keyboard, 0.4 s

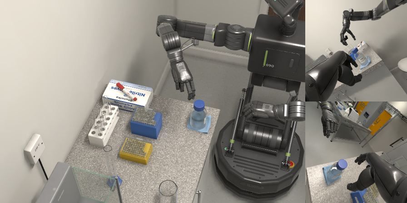R 85 1448 1293, 5 99 -15, 35 -16 -92, 76, tips 15 1 125, 23 92 126, 7 92 126, -10 40 66, -21 39 60. L 343 1530 1212, -48 86 17, 82 51 -28, 15, tips 15 -26 124, 15 -68 125, 7 -43 74, -10 -40 66, -22 -39 59. Camera 1650, -3 76 65, 100 4 0

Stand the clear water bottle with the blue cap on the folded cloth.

R> a39 r14 w20 k6 e4 l2 L> x1
